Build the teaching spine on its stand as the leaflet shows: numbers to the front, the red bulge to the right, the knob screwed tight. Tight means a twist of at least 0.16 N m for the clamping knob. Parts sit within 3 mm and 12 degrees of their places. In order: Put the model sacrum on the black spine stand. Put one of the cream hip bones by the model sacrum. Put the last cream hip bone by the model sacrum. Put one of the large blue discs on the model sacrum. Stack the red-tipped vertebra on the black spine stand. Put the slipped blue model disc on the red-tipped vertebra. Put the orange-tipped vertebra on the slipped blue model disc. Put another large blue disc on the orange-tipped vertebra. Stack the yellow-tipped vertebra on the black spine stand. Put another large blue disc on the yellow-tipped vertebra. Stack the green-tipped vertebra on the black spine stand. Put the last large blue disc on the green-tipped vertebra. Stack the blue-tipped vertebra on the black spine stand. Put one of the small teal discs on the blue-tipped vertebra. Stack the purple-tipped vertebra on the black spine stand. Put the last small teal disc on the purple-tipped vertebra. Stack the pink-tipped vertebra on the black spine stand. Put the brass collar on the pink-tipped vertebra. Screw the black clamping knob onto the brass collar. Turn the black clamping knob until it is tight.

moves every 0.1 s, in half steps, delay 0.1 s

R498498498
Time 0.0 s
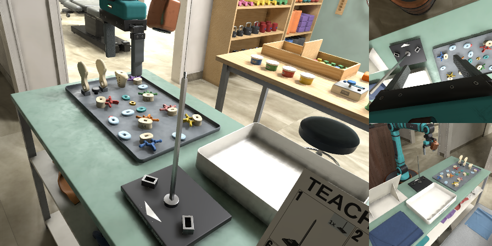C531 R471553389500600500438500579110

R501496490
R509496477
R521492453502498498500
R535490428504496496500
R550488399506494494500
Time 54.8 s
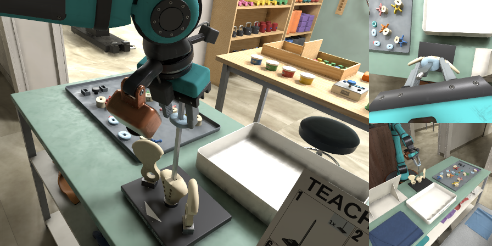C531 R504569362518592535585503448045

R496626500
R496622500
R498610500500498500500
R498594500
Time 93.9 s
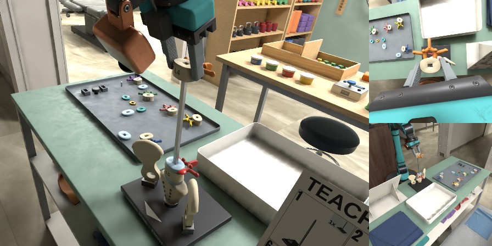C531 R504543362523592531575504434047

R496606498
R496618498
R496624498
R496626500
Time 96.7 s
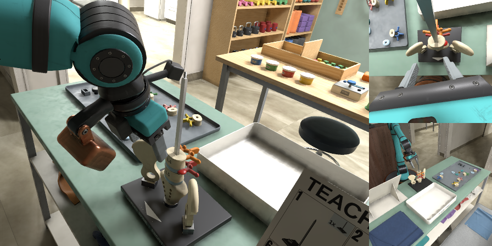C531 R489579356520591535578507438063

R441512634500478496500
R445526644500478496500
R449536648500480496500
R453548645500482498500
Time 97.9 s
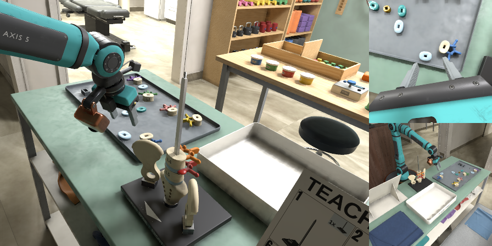C531 R465608422516592536592500460060

R488552533
R493530514
R496512504
R498504500
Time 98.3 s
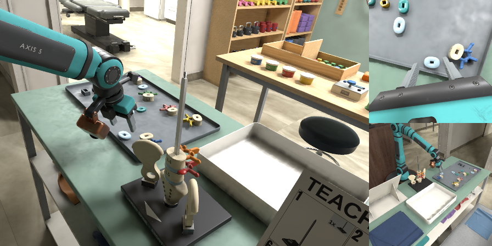C531 R463617428515592536592500461060

hold
hold
hold
R500506498500498500495
R502514500500496500494
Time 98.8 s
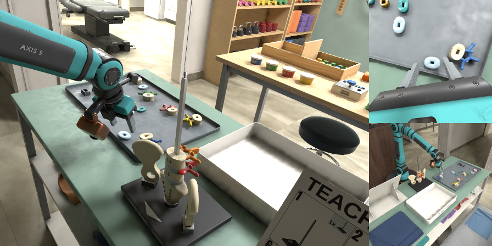C531 R463618428515592536592500461060

R502528500
R502536500500496500500
R500532498
R500522498
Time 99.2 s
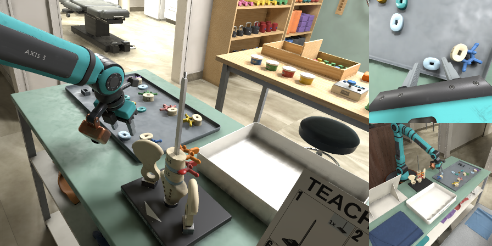C531 R463622428514592536593500462054

R500510498
hold
hold
R500498498500500500460
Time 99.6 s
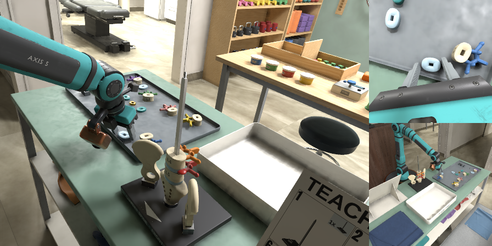C531 R463625428514592536593500463054

R500498498500500500460
R500498498500500500490
R500498498500500500490
R500498498500500500490
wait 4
R498488498
R500476496
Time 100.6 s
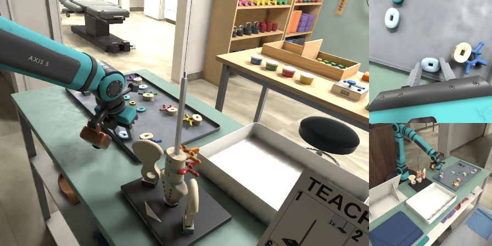C531 R463625428514592536593500463045

R503450490
R509426481
R518398467500502500500
R525380452500504500500
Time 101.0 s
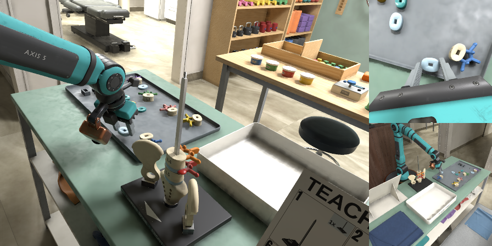C531 R464619427514592536593500463045

R534370438500506500500
R539368429500506502500
R545368423500506502500
R549370421500506502500
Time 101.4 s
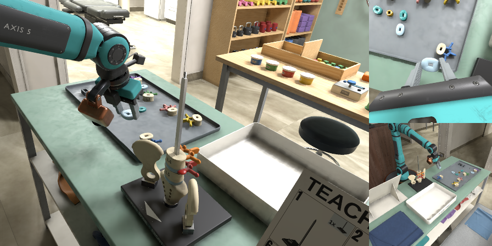C531 R469598418515592536592501461045

R549370419500508500500
R549372421500508500500
R549370421500508500500
R549370423500508500500
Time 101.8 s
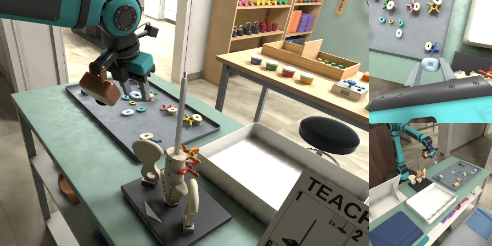C531 R477576404515592536590502457045

R549370423500508500500
R549372421500508500500
R551378417500508502500
R554388410502508502500
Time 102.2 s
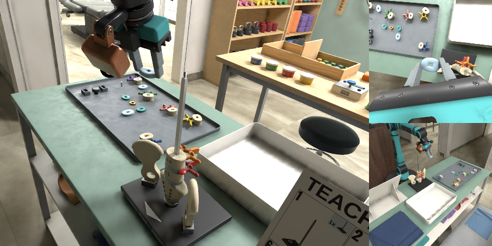C531 R486554391516592535588502453045

R558412402502508502500
R561438396
R558470402500504500500
R552494412
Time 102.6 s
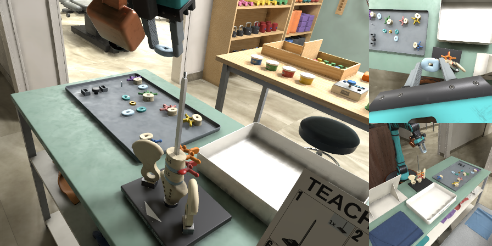C531 R495538375516592536586504450045

R536508438
R523512458498502500500
hold
R503504492
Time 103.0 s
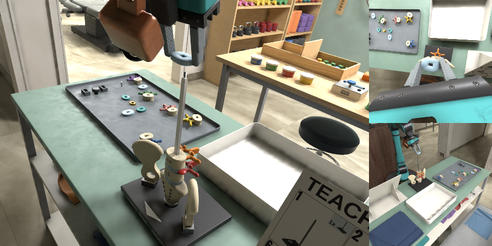C531 R503537363517592536586504449045

hold
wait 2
R498500500
R500502500
R500508500
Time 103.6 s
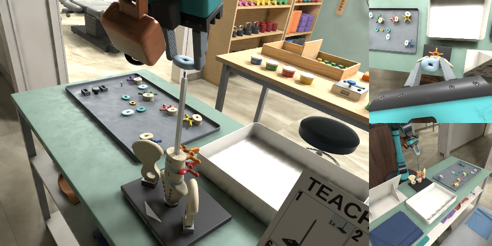C531 R504538362517592535586504448045

R502514500
R500524500
R500530500
R498540500
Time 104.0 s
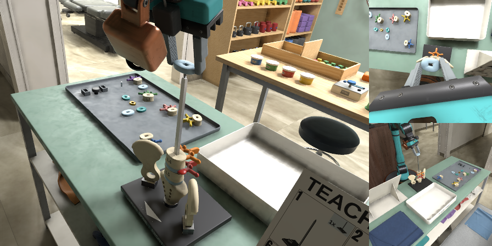C531 R504541362517592535586504448045

R498550498
R498568498
R498588498
R496604498
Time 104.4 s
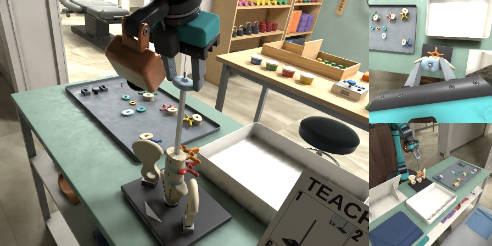C531 R504549362517592535586504449045

R496612500
R496612500
R498610498
R498600498
